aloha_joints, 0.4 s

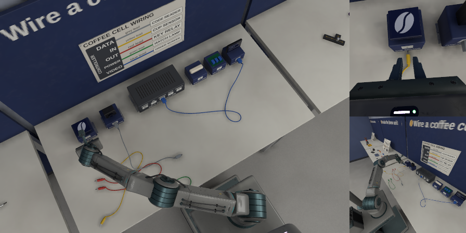R joints -58 62 -32 52 6 45 45, 673 479 66, 55 0 -83, -2 -100 -1, 23. Torso joints 431. Base. Camera 122 312 1441, 32 -17 -93, -49 -87 -1
[-1.004, 1.088, -0.563, 0.914, 0.104, 0.785, 0.789, 0.21, 0.431, 0.000, 0.000, 0.000]

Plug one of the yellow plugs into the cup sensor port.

[-0.984, 1.156, -0.554, 0.877, 0.108, 0.761, 0.801, 0.21, 0.431, 0.000, 0.000, 0.000]
